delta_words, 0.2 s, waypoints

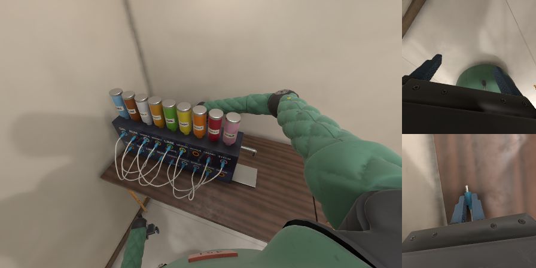R 111 791 778, 48 87 -15, -29 -1 -96, 13. L -340 1178 214, 0 100 0, 96 0 28, 110. Base. Camera 1607, 0 72 69, 100 0 0

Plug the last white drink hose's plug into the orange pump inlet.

R up 27 near 5 tipaway 0 close 13 L right 0 tipaway 0 B500500501
